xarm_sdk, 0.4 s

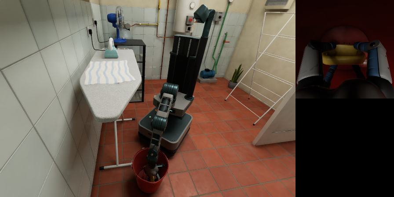R 514 152 64, 0 0 -100, 100 -2 0, 76, tips 0 -47 157, 48 0 157, 0 48 157, -47 0 158. Camera 1037 425 1229, -70 -46 -55, -58 82 4
arm.set_servo_cartesian([514.5, 152.0, 63.9, 179.9, -0.1, 88.9])
arm.set_gripper_position(403)
arm.move_thumb(0.0, -47.4, 157.4)
arm.move_index(48.0, 0.0, 157.2)
arm.move_middle(0.0, 47.6, 157.4)
arm.move_ring(-47.3, 0.0, 157.5)

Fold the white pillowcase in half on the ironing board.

arm.set_servo_cartesian([512.4, 153.0, 79.1, 179.9, -0.1, 88.9])
arm.move_thumb(0.0, -47.6, 157.4)
arm.move_middle(0.0, 47.7, 157.3)
arm.move_ring(-47.6, 0.0, 157.2)
